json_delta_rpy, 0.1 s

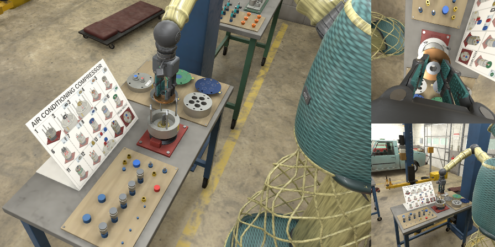R 627 -195 235, 0 1 -100, 89 -47 0, 30. Camera 570 760 991, -2 -72 -69, -100 -3 7

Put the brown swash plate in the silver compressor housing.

{"arm": {"position": {"x": 0.1, "y": -0.2, "z": -2.7}, "grip": 0.00}}
